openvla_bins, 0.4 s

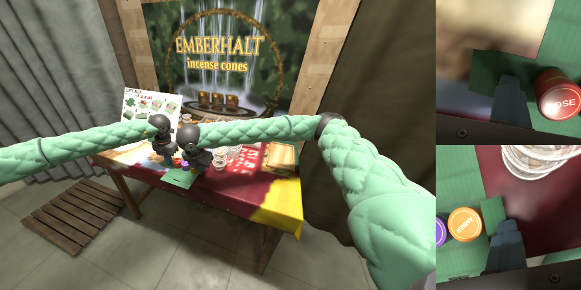R -66 102 659, 13 60 79, 92 22 -32, 0. L -240 86 749, 0 82 57, 92 22 -32, 0. Camera 513, 0 -82 -57

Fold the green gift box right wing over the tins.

111 125 130 173 139 113 0 128 128 128 128 128 128 0
